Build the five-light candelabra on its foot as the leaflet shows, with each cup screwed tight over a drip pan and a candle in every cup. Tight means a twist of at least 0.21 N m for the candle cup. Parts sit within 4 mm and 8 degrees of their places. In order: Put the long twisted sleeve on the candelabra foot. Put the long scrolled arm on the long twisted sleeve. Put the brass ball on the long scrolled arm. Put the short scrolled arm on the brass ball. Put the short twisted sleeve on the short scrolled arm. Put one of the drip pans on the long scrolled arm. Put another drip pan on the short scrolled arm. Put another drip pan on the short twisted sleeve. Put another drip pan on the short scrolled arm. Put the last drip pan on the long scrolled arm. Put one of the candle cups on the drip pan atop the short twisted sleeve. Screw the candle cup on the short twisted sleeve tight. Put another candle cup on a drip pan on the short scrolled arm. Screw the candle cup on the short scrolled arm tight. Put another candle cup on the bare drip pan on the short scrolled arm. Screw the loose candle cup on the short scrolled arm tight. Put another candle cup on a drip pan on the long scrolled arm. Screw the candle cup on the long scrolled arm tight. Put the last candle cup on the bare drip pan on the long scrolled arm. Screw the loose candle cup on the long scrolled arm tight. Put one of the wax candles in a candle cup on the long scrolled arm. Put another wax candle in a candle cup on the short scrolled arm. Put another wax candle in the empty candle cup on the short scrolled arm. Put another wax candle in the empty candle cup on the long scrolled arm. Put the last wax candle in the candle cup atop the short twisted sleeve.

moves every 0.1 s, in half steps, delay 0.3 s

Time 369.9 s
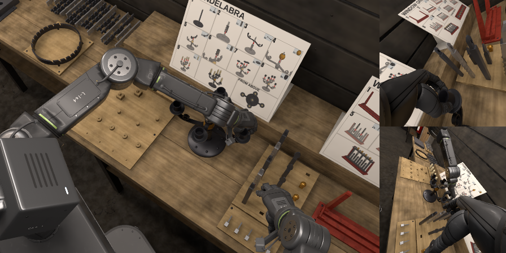C563 R547715306499600500482499598081t513490603i518589604m503589605r489590602l476588586e526665215 L544757380498600502401499485022t513479604i520444605m504444605r492464547l481465543e451689393

L496500504497608500500
L497502503496600499500t499479494i499511497m500509497
L496500502494570500500t499492498i500504499m500503499
L494500500494528500500t499501500i499500500m500499500e535500461
L496502502497474500500t499501500i499499500m500499500
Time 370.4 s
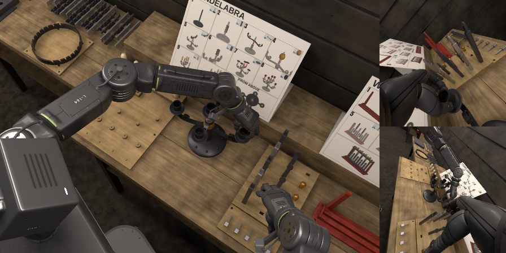C563 R547715306500600500482499598081t513490603i518589604m503589605r489590602l476588586e526664215 L545757381499600503422498563022t514479604i520444606m504445605r492464547l481465543e457703387

L496500502500430500500t499501500i499498500m500498500
L494498500501404499500t499502500i500498500m500498500e436458569
L493496496500394497500t500504500i500496500m500495500r500500501l500500501
L494496495498392496500t500504500i500495499m500494500r500500503l500502502
L494498495498392496500m501496500r500503504l501503503
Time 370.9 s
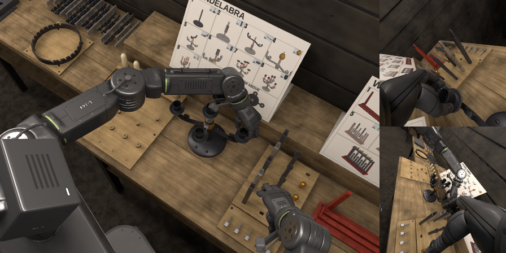C563 R547715306499600500482500598081t513490603i518589604m503589605r489590602l476588586e526665215 L545757381498600501419498559027t513481605i520441606m504443605r492464547l481465543e454700390

L496498496497392497500i500498500m501498500r500502505l500501503e519436479
L497498497499386499500t499500500r500501503l500500503
L499496501501380499500i500501500r500500502e540498461
L500496503503374497500r500500503l501501503
L499496501503372497500t500497500i500503500m500503500r500500503
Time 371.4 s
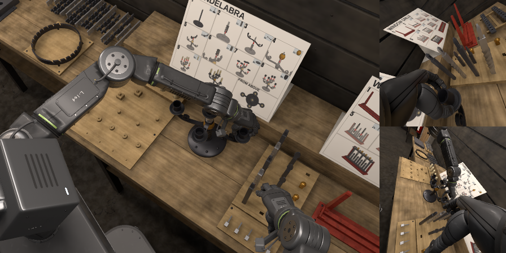C563 R547715306499600500482499598081t513490603i518589604m503589605r489590602l476588586e526665215 L544757380499600500402499482037t513485605i520435605m505437605r492467552l482467546e454685390

L499498499503372500500t500495500i500505500m500505500
L498498496503380500500t500495500m500505500
L496498496501418501500t501500500i500505500m500505500
L494498498501466501500t501500500i500505500m500505500e520524472
L493500499501530501500t501494499i500502500m500502499
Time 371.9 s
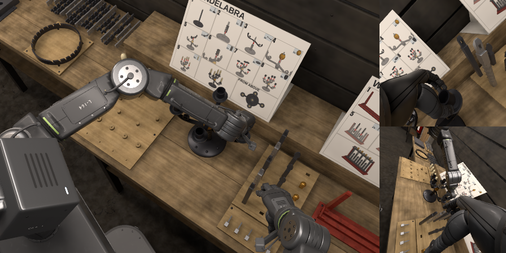C563 R547715306500600500482500598081t513490603i518589604m503589605r489590602l476588586e526665215 L545757381500600500456500410030t512483605i520440605m505440605r492466555l482468550e465689377

L494500500500580500500t501483496i499506498m500507497r500500498l500499499
L494500500499610501500t502473491i498511496m499512495l501500498
L494498500497622500500t502469488i498513495m499514494r500500497l501500498
L494498500497626500500l501500498e436498569
L494498500499628499500t501470488i499515495m500515494r500500498l500500498
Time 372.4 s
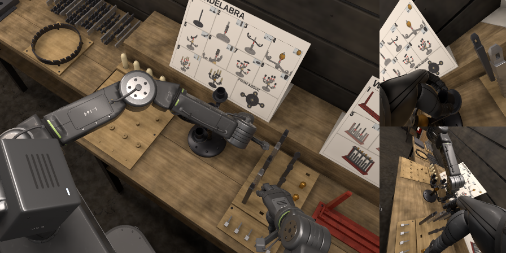C563 R547715306499600500482499598081t513490603i518589604m503589605r489590602l476588586e526664215 L545757380500600501453500412023t514480604i520444605m505444605r492466554l482467549e462690382

L496498502499624499500r500500498l500500498
L496498502499620499500t499473489i498514495r500500498l500500498
L497498503497616497500t499475490i498513496m501514494r500500498
L497498503497616497500t499476491i498512496m501513495r500500498l500499498
L499498504497612497500t499476492i498511497
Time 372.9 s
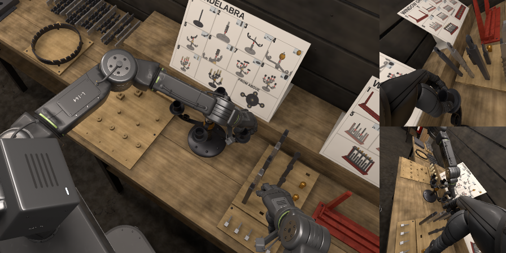C563 R547715306499600500482499598081t513490603i518589604m503589605r489590602l476588586e526665215 L544757380498600500401498486021t515478604i521445605m504444605r492467551l483467546e451692393

L497498503497606497500t498477492m499512495r500499498
L497498503496596499500t498482495i498508498m499509497r500499499
L497498500496564499500t499493498i500503499m500504499
L494498498497524497500t500501500i501500500m501500500r500501501e528496471
L496498499499472499500t500501500i500499500m501499500
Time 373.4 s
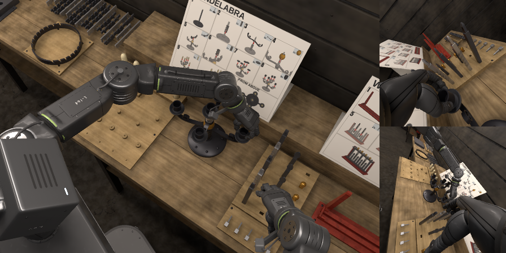C563 R547715306500600500482499598081t513490603i518589604m503589605r489590602l476588586e526665215 L545757381499600501428498569022t515479604i520444605m505444605r492466548l482466544e458704386

L494498500500430500500t499501500i500498500m500498500
L493498499500404500500t499501500i500497500m500497500e439462569
L493498496500392497500t500504500i500495500m500495500r500500501l500500501
L494498495498388496500t499504500i499493500m500495500r500500503l500501503
L494498495498390496500i499496500l500501502
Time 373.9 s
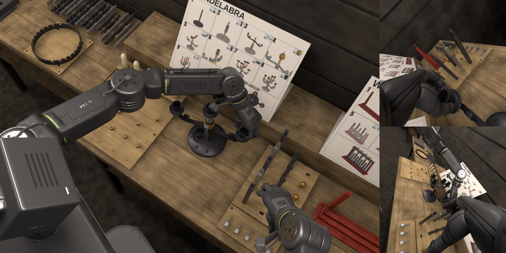C563 R547715306500600500482500598081t513490603i518589604m503589605r489590602l476588586e526664215 L545757381498600501415498553028t514482605i521441605m506441605r492467549l482466544e454701390

L496498496497390497500t499501500i499499500r499499504l500501504e516452485
L499498499500384497500t499500500
L500496500500378497500m499500500r500499503l500500502
L500496500503374497500r500500502l500500501
L500496500503374497500t499496500i500503500m500504500l500500501e565508427
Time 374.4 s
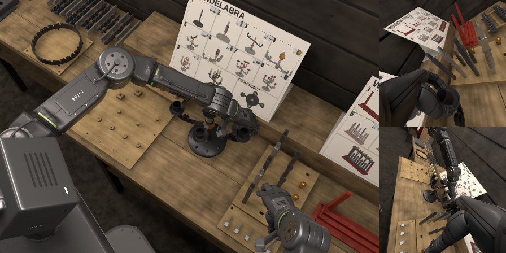C563 R547715306499600500482499598081t513490603i518589604m503589605r489590602l476588586e526665215 L544758380498600500404498472037t513485605i520436605m506436605r492466553l482468548e453688391

L499498499503372500500t500495500i500505500m500505500
L497498497503382500500t500495500m500505500
L496498496501420501500t500495500i500504500m500505500
L493498496501460501500t500499500i500501500m500501500
L493500499499486501500t501487497i499506499m500507498r500500499l501499499
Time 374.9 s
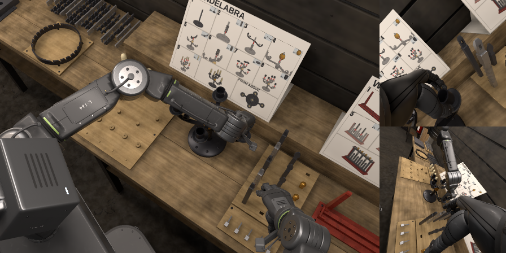C563 R547715306500600500482500598081t513490603i518589604m503589605r489590602l476588586e526664215 L545757381500600500466500406028t513481605i520441605m505441605r492466555l482468550e466690377

Lt502476492i499511497m499513495r500500497l501500498
Lt502480493i499510497m499511495l501500498
Lt502478492i498512496m500513495l500500498
L496498499500508500500t502474490i498515496m500515494r500500498l500500498
L496498499500546500500t503471488i498516495m500517493r500500498e478482534
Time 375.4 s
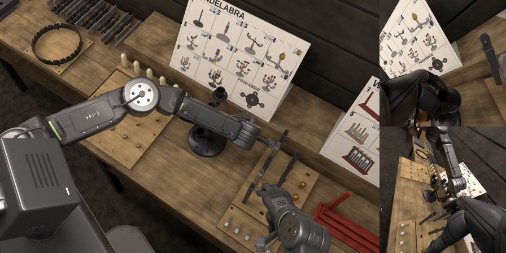C563 R547715306500600500482500598081t513490603i518589604m503589605r489590602l476588586e526664215 L545757380500600500483500402022t513477604i520443605m505442605r492466553l482467548e468692372

L494498500500586500500t502475490i498514496m499515494r500500498l501499498
L494498500499614501500t501480493i498510497m499512496r500500498
L494498500499624501500r500500498l500499498e437486577
L494498500497626500500t501478492i498512497m500513496r500500498
L494498500499626499500t501476491i498513496m500514495r500499498e445504556
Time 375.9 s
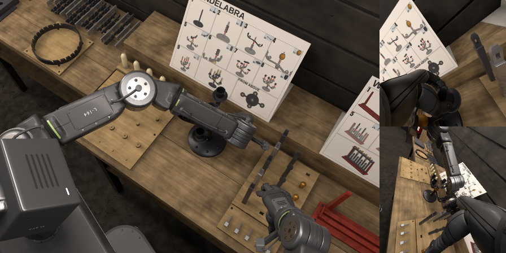C563 R547715306500600501482499598081t513490603i518589604m503589605r489590602l476588586e526665215 L545757381499600501445500417022t514477604i520443605m504442605r492466550l483466545e462688381

L496498499497620497500t501475491l500499499
L497498500497616497500t501477491
L497498500497612497500t501477492m501513495r500499499
L499498501497614497500
L499498501499610499500
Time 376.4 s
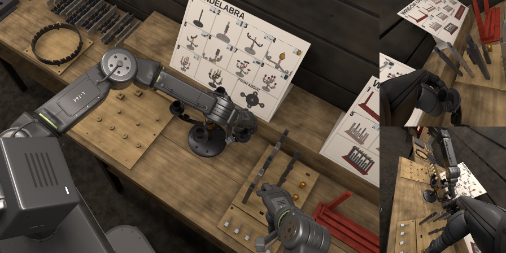C563 R547715306499600500482499598081t513490603i518589604m503589605r489590602l476588586e526665215 L544757380498600500401498486022t513477604i520443605m504442605r492466548l482465543e451690393

L499500501499606499500t501477492i498511497m500512495r499499499
L497500500497596497500t500483495i499508498m500509497
L496498499497564497500t499494498i500503499m500503499r501500500
L496498499499522499500t498500500i500499500m500499500r501501500e525498472
L497498500501466501500t499501500m500498500
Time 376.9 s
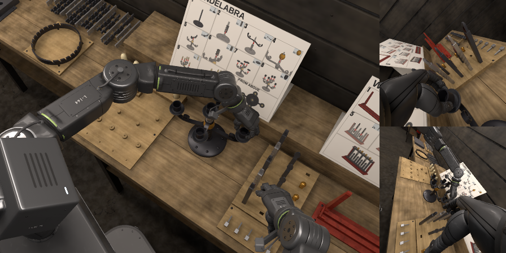C563 R546715306500600500482500598081t513490603i518589604m503589605r489590602l476588586e526665215 L545757381499600501423498563022t514478605i520444605m505443605r491464547l482465543e457703386

L494496500501424501500t499501500i500498500m500497500e443468567
L493498499501398499500t499501500i500498500m500497500
L493498496500390497500t499505500i500494500m500494500r500500501l500501501
L494498495498388496500i499494500m500496500r499501505
L496498496497392497500t499503500i499496500r499501504l500501504
